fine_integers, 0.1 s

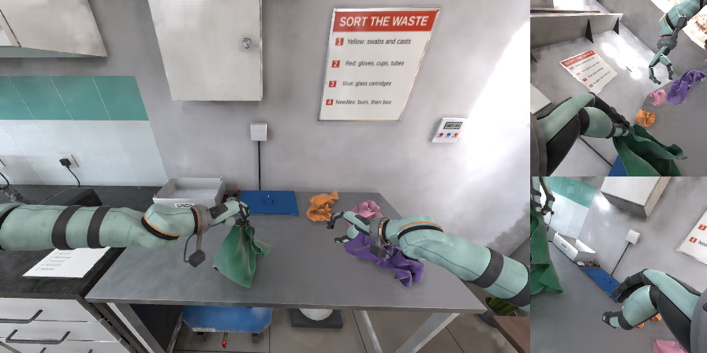R 483 -191 198, 21 42 -88, 90 28 34, 27, tips 13 19 105, 18 60 105, 3 60 105. L 460 66 255, 37 -40 -83, -56 62 -55, 0, tips 12 -35 106, 19 -43 106, 3 -45 104. Base. Head 2 27. Camera 108 2 599, 87 2 -50, 3 -100 0
48279,-19130,19753,-16928,-24491,-7389,2750,1310,1944,10457,1783,5957,10512,332,5951,10520,46016,6647,25523,-10204,26303,-7891,0,1212,-3519,10553,1911,-4277,10575,345,-4543,10385,0,0,0,262,4730

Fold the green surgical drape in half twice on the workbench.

48846,-18229,21547,-16423,-23935,-7722,2922,1314,1795,10458,1781,6012,10511,334,5976,10517,47253,7435,28609,-9826,26692,-7734,0,1448,-5636,9691,1576,-2695,9844,373,-4258,10276,3,0,0,262,4730
